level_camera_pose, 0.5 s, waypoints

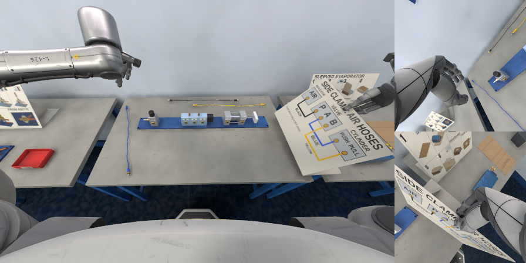R 663 409 424, -59 80 -1, 79 59 16, 0, tips 17 40 133, 24 54 135, 8 53 134, -11 51 131. L -304 305 489, -42 91 0, 0 0 -100, 42, tips 14 -22 134, 25 -80 136, 6 -80 135, -11 -81 131. Base. Head 0 53. Camera 712, 0 80 60, 100 0 0
R666602356441580499579559516000t500500500i500500500m500500500r500500500 L424576372458591500500500400042t500500500i500500500m500500500r500500500 B500500500 E500500

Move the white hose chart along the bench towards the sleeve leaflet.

R667614356441580499579559516000t499539478i494477486m499493496r500496498 L424576372459591500500499400043
